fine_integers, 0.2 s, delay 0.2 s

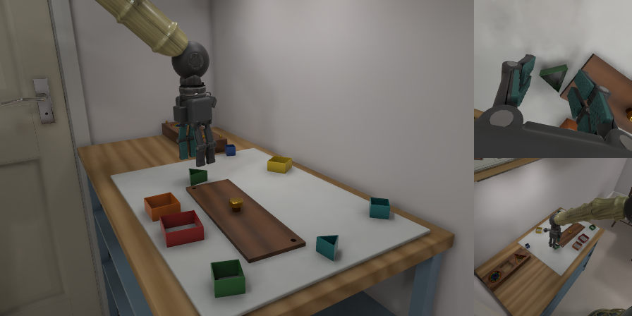R 649 -491 75, 0 0 -100, -33 -94 0, 62. Base. Camera -42 -1012 358, 82 48 -32, 50 -87 -2
64930,-49128,7500,30942,-5249,63,6233,0,0,0

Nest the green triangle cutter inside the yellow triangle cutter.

65001,-49332,4812,30971,-5115,66,6233,-2,4,-1
